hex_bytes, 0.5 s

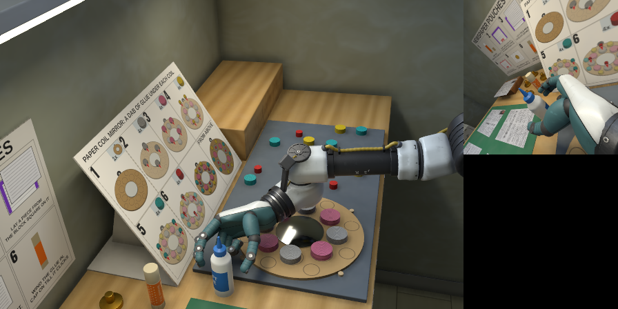R -59 620 643, -30 32 -90, -95 0 32, 67, tips 15 6 124, 23 88 125, 6 88 125, -10 40 66, -22 39 60. Base. Camera 684, -4 53 85, 100 7 0

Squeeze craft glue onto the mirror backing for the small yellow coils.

7F780081A8008008006B280085C8007F77BE8018017BF801800800800800800800800800800
